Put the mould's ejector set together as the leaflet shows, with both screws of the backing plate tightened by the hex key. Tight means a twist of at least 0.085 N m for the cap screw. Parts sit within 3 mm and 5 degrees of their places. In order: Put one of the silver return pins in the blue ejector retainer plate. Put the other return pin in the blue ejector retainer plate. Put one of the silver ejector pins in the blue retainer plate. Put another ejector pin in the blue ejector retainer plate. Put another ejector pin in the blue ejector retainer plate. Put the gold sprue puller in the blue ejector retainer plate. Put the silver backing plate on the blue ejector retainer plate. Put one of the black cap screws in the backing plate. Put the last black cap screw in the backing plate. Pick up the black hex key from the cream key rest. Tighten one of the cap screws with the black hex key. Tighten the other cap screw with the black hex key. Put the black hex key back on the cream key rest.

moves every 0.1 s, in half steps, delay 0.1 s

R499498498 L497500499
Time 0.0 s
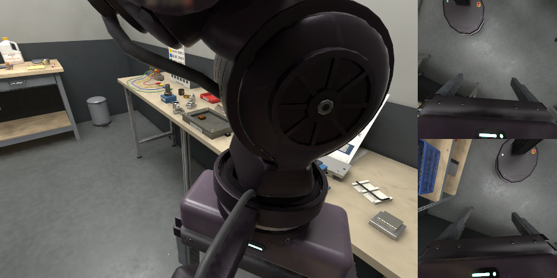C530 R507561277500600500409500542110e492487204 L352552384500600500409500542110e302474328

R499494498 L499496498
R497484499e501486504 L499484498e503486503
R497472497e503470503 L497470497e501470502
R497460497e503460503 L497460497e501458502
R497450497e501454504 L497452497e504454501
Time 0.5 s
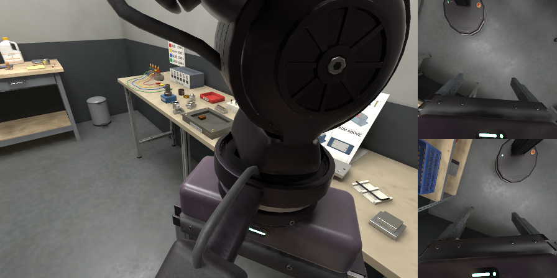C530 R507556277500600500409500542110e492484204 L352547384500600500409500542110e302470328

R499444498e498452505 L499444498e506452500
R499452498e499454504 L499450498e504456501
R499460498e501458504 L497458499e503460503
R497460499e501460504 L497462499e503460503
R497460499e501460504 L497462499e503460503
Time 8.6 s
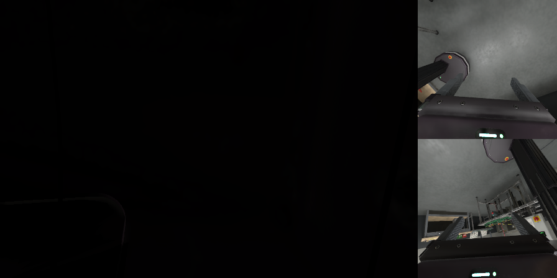C530 R468577331424565503487488402110e514501256 L290574378500600500495500600110e269479312

R500514513514476491500e487484547
R503510508510482492500e489488536
R504508505508488493500e492488524
R504504501507492495500
R504500499
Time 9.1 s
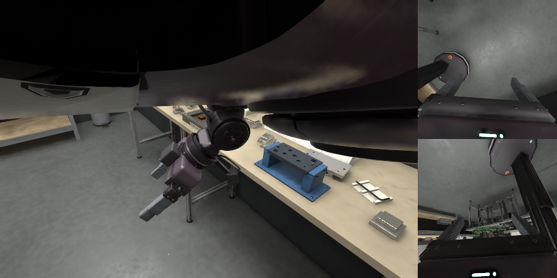C530 R468581334429570496504500400110e512496267 L290574378500600500495500600110e269479312

hold
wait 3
R501498496
R500498494
hold
hold
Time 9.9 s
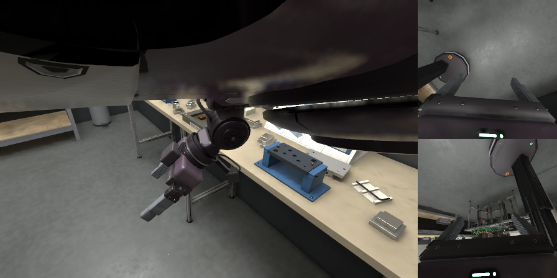C530 R468581334429571496505500400110e512496267 L290574378500600500495500600110e269479312

hold
B502501497
B506502490
B511504481
B517506472
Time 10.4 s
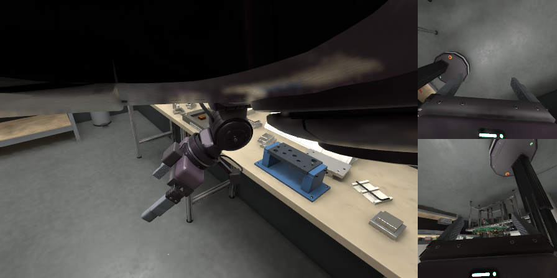C530 R470580334429571498503500400110e512496266 L292574381500600500497500600110e269479315

B522508462
B527510454
B532511446
B536512440
B539512434
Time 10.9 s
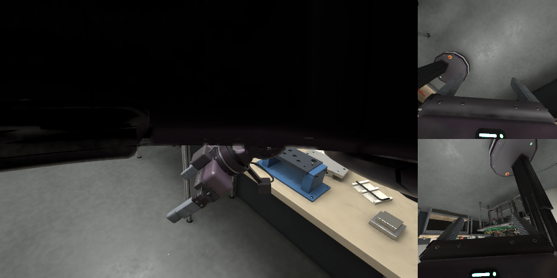C530 R485581333430571510486500401110e515496260 L318574411500600500514500599110e283479345

B542513429
B545514425
B546515423
B547514422
B547514421
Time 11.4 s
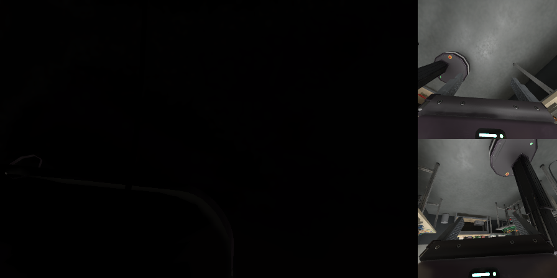C530 R510581326435571529459500409110e517496248 L371574447500600500541500591110e318479393

B547514422
B545514423
B543514427
B541513432
B538512437
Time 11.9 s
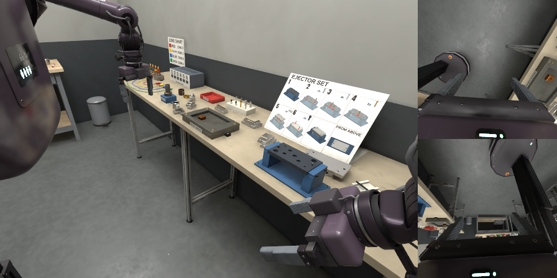C530 R532581311447570547434500425110e516496234 L434574467500600500566500575110e368479432

B534511443
B529510450
B524509458
B519507467
B514505477
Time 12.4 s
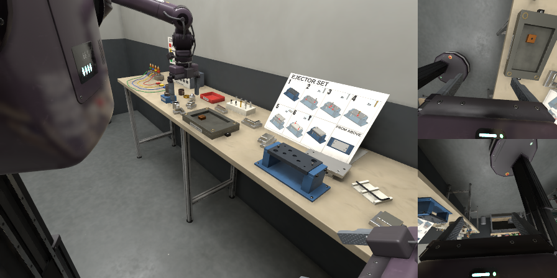C530 R544581298457570556421500439110e513496224 L478574470499600500579500561110e409478449

B508503486
hold
hold
B500500500
B502502499
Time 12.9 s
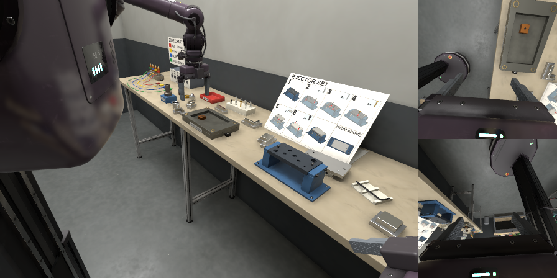C530 R545581296459571558419500442110e512496222 L486574470500600500581500558110e419478452

B507508500
B515516500
B522524500
B528531501
B533537501
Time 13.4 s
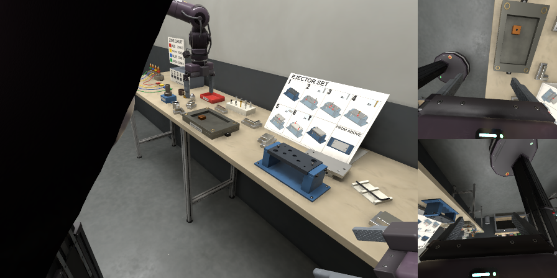C530 R552581303459570558419500442110e517496230 L492574478500600500581500558110e425479459

B538541501
B541545500
B543547500
B544548501
B544549501
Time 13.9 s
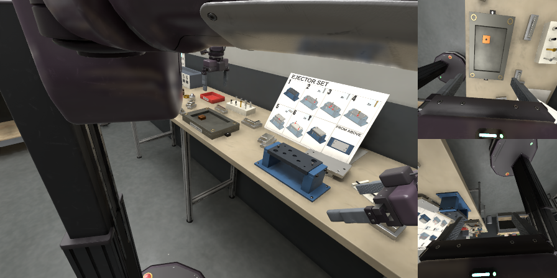C530 R570581332459570558419500442110e535496256 L511574506500600500581500559110e442479485

B543547501
B540544501
B537541501
B532536500
B527530500
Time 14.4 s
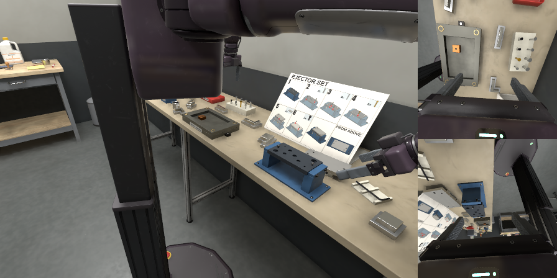C530 R589581360458571557419500441110e554496284 L529574534500600500581500559110e460479513

B521523500
B514515500
B507507500
hold
hold
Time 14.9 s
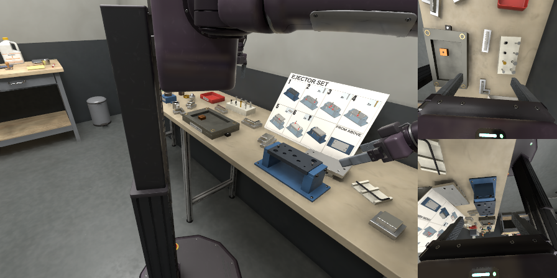C530 R596581370458571557419500441110e563496296 L536574544500600500581500559110e468478525

hold
hold
hold
hold
hold
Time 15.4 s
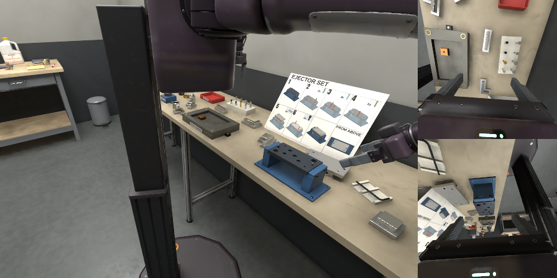C530 R596581370459571558419500441110e563496297 L536574544500600500581500559110e469479525

hold
hold
L497498497500500500460
R497502499503496497500 L502502499500500500460
R498504501506492494500 L504504501500500500460
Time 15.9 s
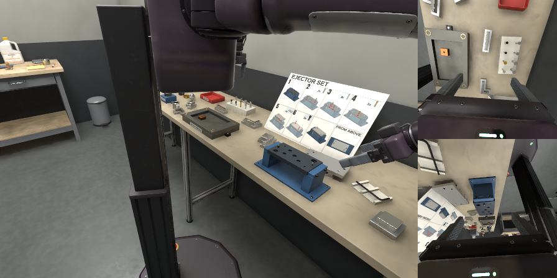C530 R596581370459570558419501441110e563496297 L536574544500600500581500559110e469479526

R496506499507490489500 L507506502
R493508498510486486500 L508510504500500500460
R493510498515480482500 L512512504500500500460
R493512498518478479500 L515512505502500499460
R493512498517476477500 L517514505502500499470
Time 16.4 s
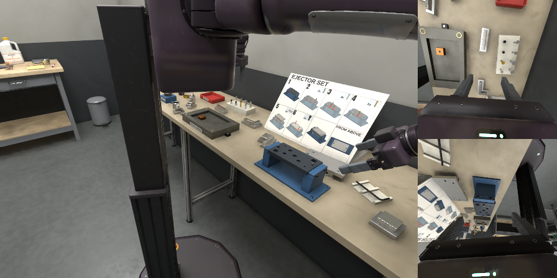C530 R595583370460570559430517431110e563496296 L539577545500600500581500559056e472482527

R493514498517476477500 L517516505
R494514500517476477500 L517516505
R494514500517476477500 L517516505
R493512498517478477500 L517516507
R491512499517478477500 L515516507
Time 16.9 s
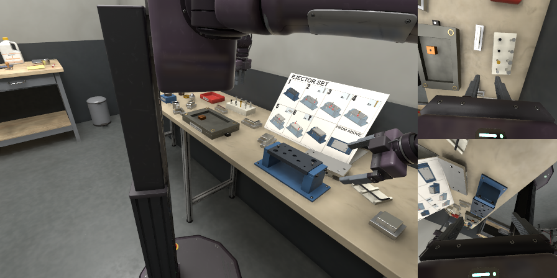C530 R594587370461569561454543422110e562497295 L544582547500600500581500559033e477487528

R493512498517476477500 L515514505
R493514498517476477500 L517514505
R494514500517476477500 L517516505
R493512498518476479500 L517516505
R495512498518478479500 L517516505
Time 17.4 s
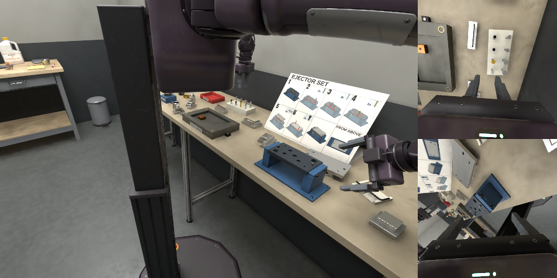C530 R592591371461567564484563424110e562498295 L549587550500600500581500559033e482494529

R493514498517478477500 L517516505
R491514499517476477500 L515516505
R494512500517476477500 L515516505500498500500
R494512500517476477500 L515516507
R494512500517476477500 L515516507
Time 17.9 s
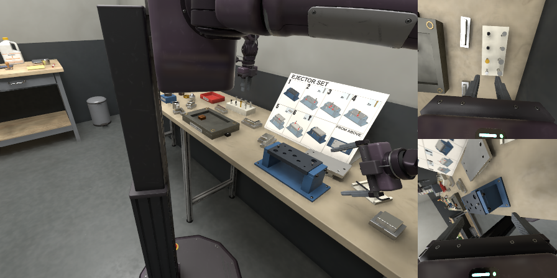C530 R591595371461564566515575436110e562499296 L554592552500600500580500560033e488500529

R493514498517478477500 L517514507
R492512496518478479500 L517514505
R490512497518476479500 L514514504
R491514499517476477500 L514514504
R493514498517476477500e506516511 L514512504
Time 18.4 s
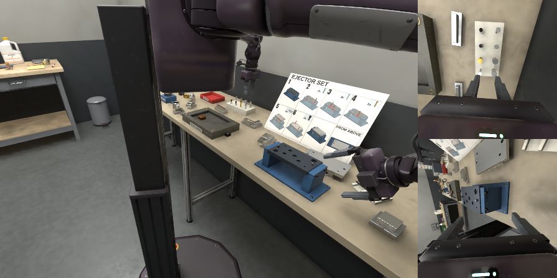C530 R590599371459562567544578456110e564500298 L559597554499600500580501560033e494506528

R493514498517476477500e503518509 L512512504
R491512499517478477500e507512508 L510510503
R491512499517478477500e506506511 L507506502
R492512496517476477500e509510514 L504504501
R492514496515476478500e507516513 L503502501
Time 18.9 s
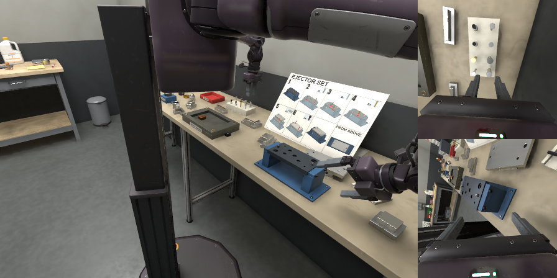C530 R588603372457560568568571481110e564502299 L563600556499600500580500560033e499509527

R490514497515476478500
R492512496517476477500
R493512498518476479500
R493514498518476479500e506516517
R493514498517478477500
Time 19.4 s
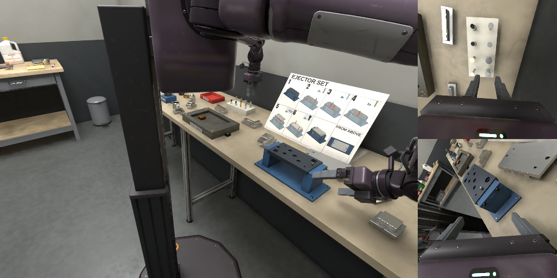C530 R586607371454558567583555510110e566504302 L563601556500600500580500560033e500510527

R491512499517478477500
R491512499516478479500e503510514
R495510498513482483500e507516513
R495508498510486486500
R493506498509488488500
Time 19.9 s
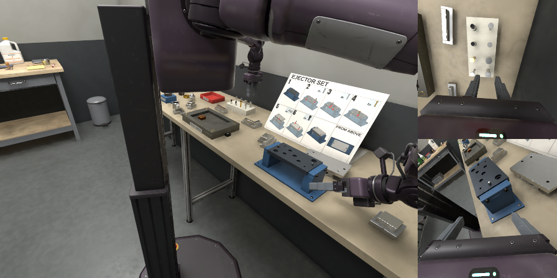C530 R585610371452558566588535533110e567508304 L563601556500600500580500560033e500510527

R495504498507490491500
R497502499504492494500
R497500499503496497500
R497500497
hold
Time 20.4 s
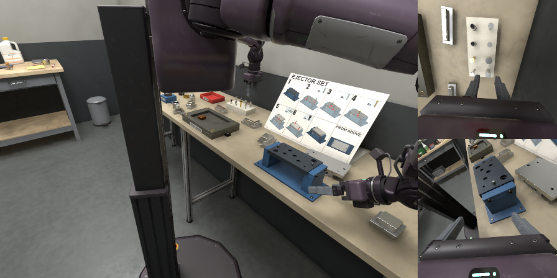C530 R584611372451557566587528541110e568508306 L563601556500600500580500560033e500510527

hold
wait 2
L499502496
L499506496
L499510496
L499514496
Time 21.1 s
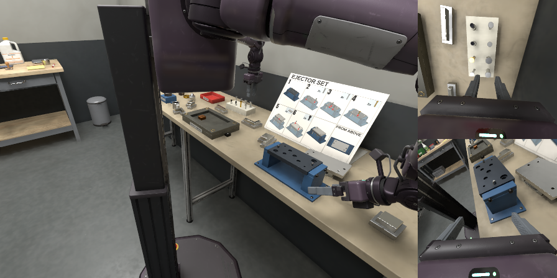C530 R584611372451557566587528541110e567508306 L563601556500600500580500560033e500510526

L497518497
L497520499
L501520497
L501518496
L499514498
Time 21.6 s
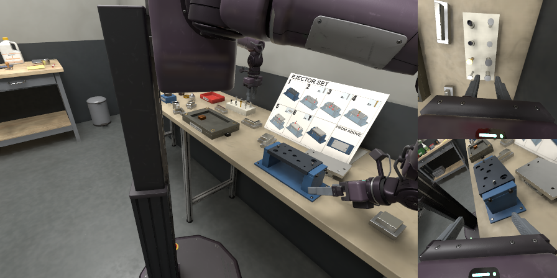C530 R584611372451557566587528541110e567508306 L564607556500600500580500560033e502513525

L499510498
L499506496
L497504497
hold
hold
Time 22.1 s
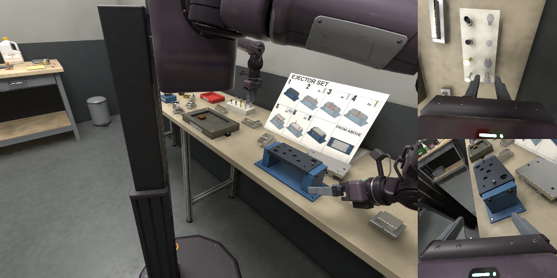C530 R584611371451557566587528541110e567508306 L564610556500600500580500560033e503514525

L497498497
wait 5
L497496497
hold
hold
hold
L497498497500500500496
hold
L499498496500500500496
hold
L497498497502500499496
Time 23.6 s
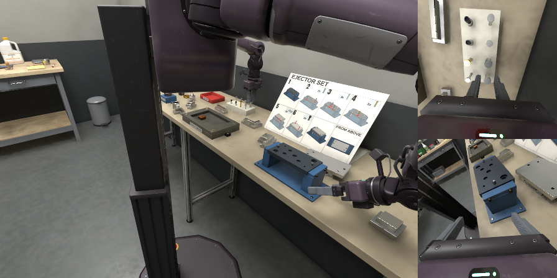C530 R584611372451557566587528541110e567508306 L564611556499600500580501560029e503514525

hold
L497496499499500498496
hold
L497498497500500500496
L499498496
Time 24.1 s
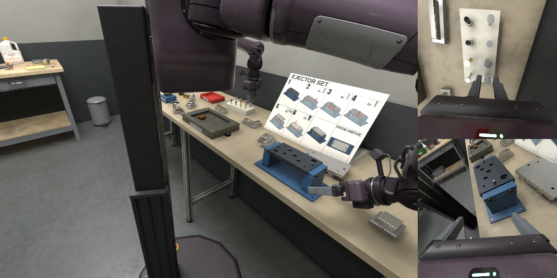C530 R584611372451557566587528541110e567508306 L564610556500600500580500560022e502514525

L499498496500500500496
hold
L497498497500500500496
hold
L497496497500500500496
